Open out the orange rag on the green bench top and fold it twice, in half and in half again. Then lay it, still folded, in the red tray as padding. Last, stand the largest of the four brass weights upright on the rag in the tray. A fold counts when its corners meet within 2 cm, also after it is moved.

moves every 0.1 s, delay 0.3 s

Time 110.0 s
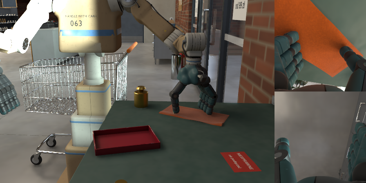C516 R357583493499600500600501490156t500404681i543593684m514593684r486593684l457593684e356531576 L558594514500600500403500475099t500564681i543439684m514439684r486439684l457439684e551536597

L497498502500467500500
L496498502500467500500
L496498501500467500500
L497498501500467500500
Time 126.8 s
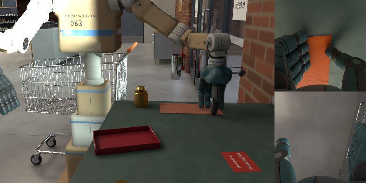C516 R357583493499600500600501490156t500404681i543593684m514593684r486593684l457593684e356531576 L581595517500600502491502400041t500527680i543460684m514460684r486460684l457460684e556528596

hold
hold
Li500486500m500486500r500486500l500486500
hold
Li500487500m500487500r500487500l500487500
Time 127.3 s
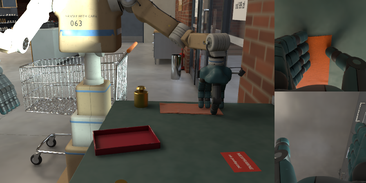C516 R357583493499600500600501490156t500404681i543593684m514593684r486593684l457593684e356531576 L581595517500600501491501400041t500527680i543460684m514460684r486460684l457460684e557528598

hold
hold
hold
hold
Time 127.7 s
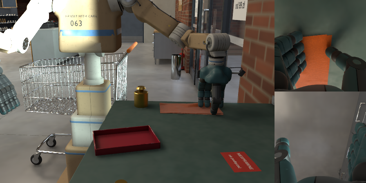C516 R357583493499600500600501490156t500404681i543593684m514593684r486593684l457593684e356531576 L581595517500600501491501400055t500527680i543446684m514446684r486446684l457446684e557528598

hold
hold
L499499502499500500500
L499499502498500500500
hold
L499499502
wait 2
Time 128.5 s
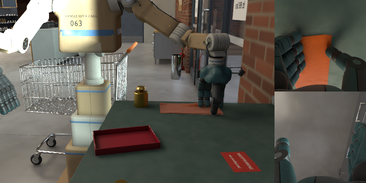C516 R357583493499600500600501490156t500404681i543593684m514593684r486593684l457593684e356531576 L581595517500600499491499400056t500527680i543446684m514446684r486446684l457446684e558528599

Li500485499m500485499r500485499l500485499
hold
Li500486499m500486499r500486499l500486499
Li500491500m500491500r500491500l500491500
Li500494500m500494500r500494500l500494500
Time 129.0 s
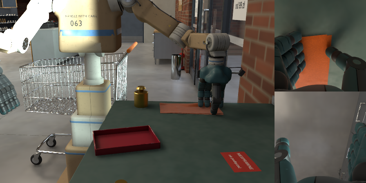C516 R357583493499600500600501490156t500404681i543593684m514593684r486593684l457593684e356531576 L581595517500600499491499400061t500527680i543440684m514440684r486440684l457440684e558528599

Li500494501m500494501r500494501l500494501
Li500494500m500494500r500494500l500494500
Li500494500m500494500r500494500l500494500
Li500494500m500494500r500494500l500494500
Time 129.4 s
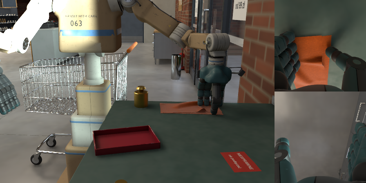C516 R357583493499600500600501490156t500404681i543593684m514593684r486593684l457593684e356531576 L581595517500600499491499400073t500527680i543429683m514429683r486429683l457429683e558528599

hold
hold
hold
L499495502
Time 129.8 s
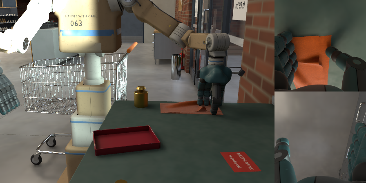C516 R357583493499600500600501490156t500404681i543593684m514593684r486593684l457593684e356531576 L581595517500600499491499400080t500527680i543421684m514421684r486421684l457421684e558528599

L499491502
L499485501
L498482501
L499483501
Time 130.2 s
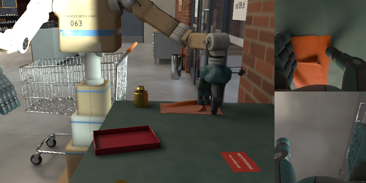C516 R357583493499600500600501490156t500404681i543593684m514593684r486593684l457593684e356531576 L581595517500600499491499400082t500527680i543419684m514419684r486419684l457419684e558528599

L499488502
L499493502
hold
hold
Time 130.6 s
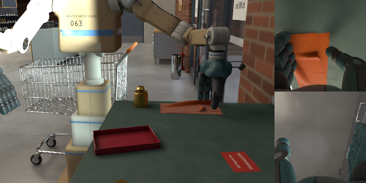C516 R357583493499600500600501490156t500404681i543593684m514593684r486593684l457593684e356531576 L581589517500600499491499400083t500528680i543419684m514419684r486419684l457419684e560525600

L496497501t500499500i500505500m500505500r500505500l500505500
L493497500i500511500m500511500r500511500l500511500
L490498499i500512500m500512500r500512500l500512500
L487498498i500512500m500512500r500512500l500512500
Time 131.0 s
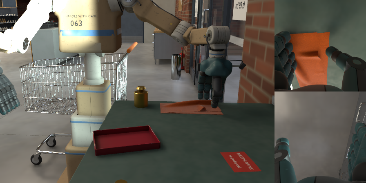C516 R357583493499600500600501490156t500404681i543593684m514593684r486593684l457593684e356531576 L581588517500600499491499400083t500528680i543419684m514419684r486419684l457419684e560525600

L485498497499500500500i500512500m500512500r500512500l500512500
L484497497i500512500m500512500r500512500l500512500
L484497498i500512500m500512500r500512500l500512500
L484497498499500500500i500512500m500512500r500512500l500512500
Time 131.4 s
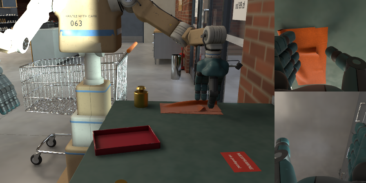C516 R357583493499600500600501490156t500404681i543593684m514593684r486593684l457593684e356531576 L577588516500600499491499400069t500527680i543432684m514432684r486432684l457432684e559526599

L483498497i500512500m500512500r500512500l500512500
L483498497i500512500m500512500r500512500l500512500
L484498497i500512500m500512500r500512500l500512500
L484498497499500500500i500512500m500512500r500512500l500512500
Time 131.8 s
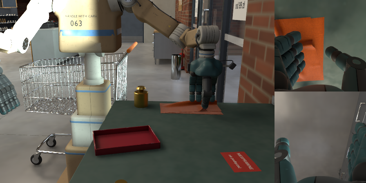C516 R357583493499600500600501490156t500404681i543593684m514593684r486593684l457593684e356531576 L570588514501600497491497400055t500527680i543446684m514446684r486446684l457446684e558529599

L484498498i500512500m500512500r500512500l500512500
L486499499499500501500i500512500m500512500r500512500l500512500
L490500499i500513500m500513500r500513500l500513500
L493502500t500498500i500501500m500501500r500501500l500501500
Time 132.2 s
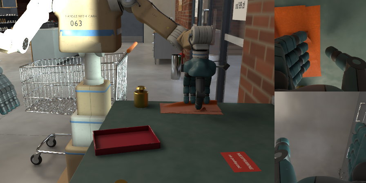C516 R357583493499600500600501490156t500404681i543593684m514593684r486593684l457593684e356531576 L563588512501600497491497400041t500527680i543460684m514460684r486460684l457460684e555531598

L496502500t500490497i500503499m500503499r500503499l500503499
L498501501t500501500i500504500m500504500r500504500l500504500
Lt500494498i500505499m500505499r500505499l500505499
Lt500488495i500508498m500508498r500508498l500508498
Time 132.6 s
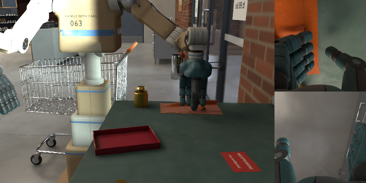C516 R357583493499600500600501490156t500404681i543593684m514593684r486593684l457593684e356531576 L559590511500600496491496400030t500525680i543470684m514470684r486470684l457470684e553533597

Lt500504501i500503500m500503500r500503500l500503500
L500498502t500506502
hold
hold
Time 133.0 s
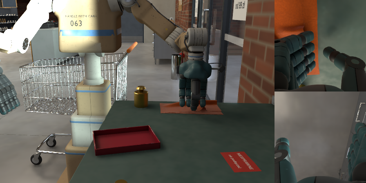C516 R357583493499600500600501490156t500404681i543593684m514593684r486593684l457593684e356531576 L559590511500600496491496400016t500518677i543477682m514477682r486477682l457477682e553533597

L499500499
L498502497
L498504494
L498506493
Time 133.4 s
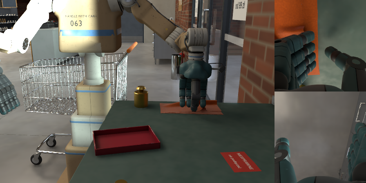C516 R357583493499600500600501490156t500404681i543593684m514593684r486593684l457593684e356531576 L560590511500600496491496400024t500526680i543476683m514476683r486476683l457476683e553533597

L499506494
L499506497
L499504499
L499502501
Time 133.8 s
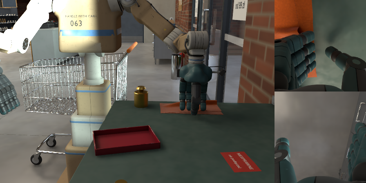C516 R357583493499600500600501490156t500404681i543593684m514593684r486593684l457593684e356531576 L559593508499600496491496400024t500526680i543476683m514476683r486476683l457476683e550534594

hold
hold
L499499501
hold
